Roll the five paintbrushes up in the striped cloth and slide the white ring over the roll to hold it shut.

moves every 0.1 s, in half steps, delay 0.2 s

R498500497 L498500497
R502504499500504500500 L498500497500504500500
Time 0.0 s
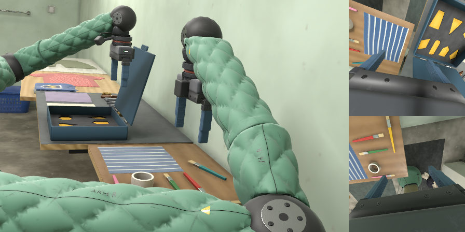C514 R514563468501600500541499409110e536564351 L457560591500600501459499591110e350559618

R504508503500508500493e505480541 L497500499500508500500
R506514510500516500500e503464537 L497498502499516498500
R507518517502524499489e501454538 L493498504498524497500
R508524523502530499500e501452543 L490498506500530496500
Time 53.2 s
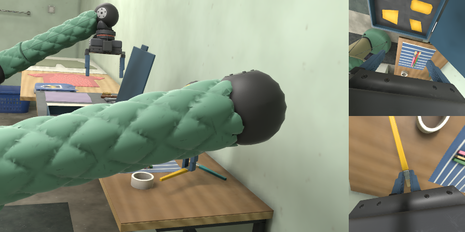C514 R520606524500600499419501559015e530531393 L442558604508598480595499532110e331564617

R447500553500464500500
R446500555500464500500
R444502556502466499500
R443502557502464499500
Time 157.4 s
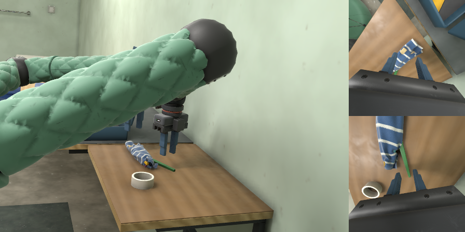C514 R504606550499600501571500571032e514514424 L473597582501600501559499580050e357561618

R504530495502498499495
R504532495
R504530495500498500500
R501524497
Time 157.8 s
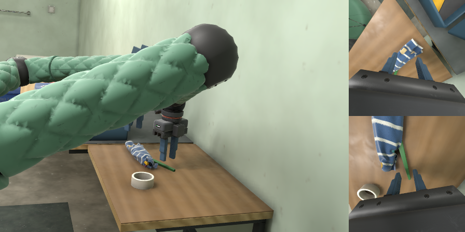C514 R504610549499600501570500572032e515516425 L473597582501600501559499580050e357561618

R498518497500500500497
R498514497502500499500
R500510496
R501508497
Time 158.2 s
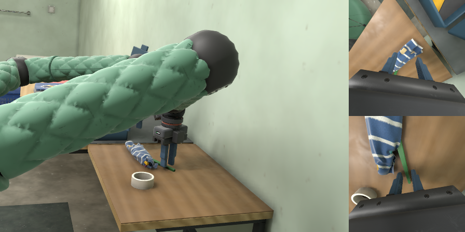C514 R505616549499600501569500572024e516518425 L473597582501600501559499580050e357561618

hold
R500504496
hold
hold
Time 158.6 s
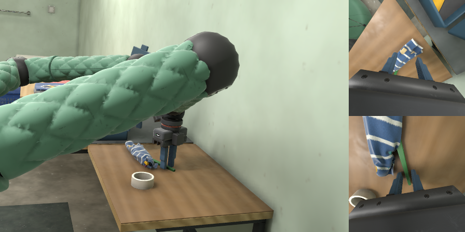C514 R505617549499600501569499572024e516519426 L473597582501600501559499580050e357561618

R501500497
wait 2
R499500498500500500497
R501500497500500500496
R500500496500500500508
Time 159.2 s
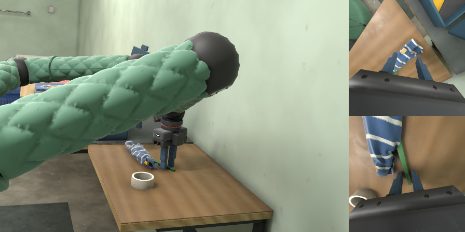C514 R505617549499600501569499572024e516519425 L473597582501600501559499580050e357561618

R500500496500500500497
hold
hold
R501502497500500500497
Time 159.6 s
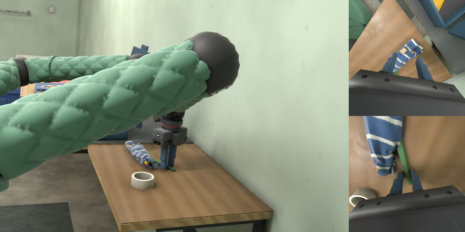C514 R505617549499600501569500572016e516519425 L473597582501600501559499580050e357561618

hold
R501500497500500500497
hold
R498500497500500500497
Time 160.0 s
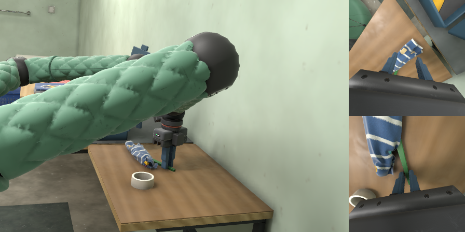C514 R505617549499600501569500572011e516519426 L473597582501600501559499580050e357561618

hold
hold
R501502497
hold
hold
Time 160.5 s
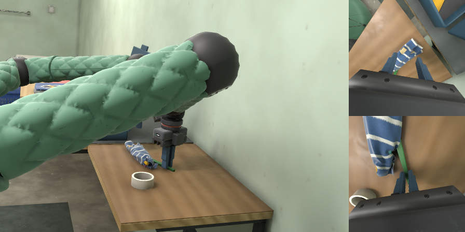C514 R505617549499600501569500572009e516519426 L473597582501600501559499580050e357561618

R503502496
R503500494
R507500492
R508498489
R511498487
R512500484
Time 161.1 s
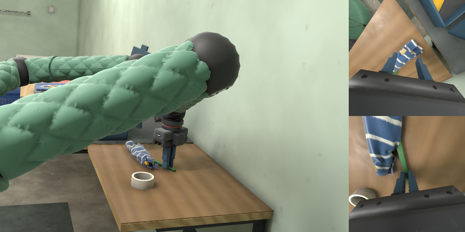C514 R505617548499600501569500572009e516519425 L473597582501600501559499580050e357561618

R514502483
R515500482
R515500482
R515500482
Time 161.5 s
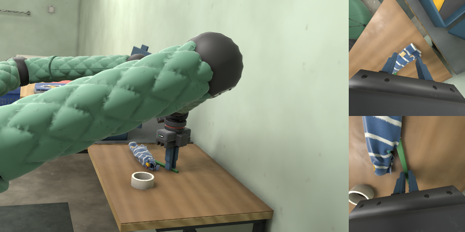C514 R508617546499600501569500572009e517519422 L473597582501600501559499580050e357561618

R514500483
R516500484
R516500484
R515500482
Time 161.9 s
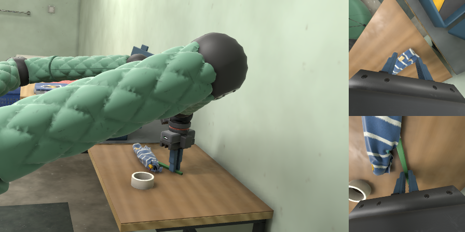C514 R511617543499600501569500572009e519519419 L473597582501600501559499580050e357561618

R515500482
R514500483
R512500484
R513500486
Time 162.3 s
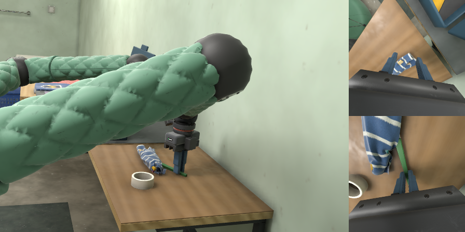C514 R514617540499600501569500572009e520519416 L473597582501600501559499580050e357561618

R511500487
R508502489
hold
hold
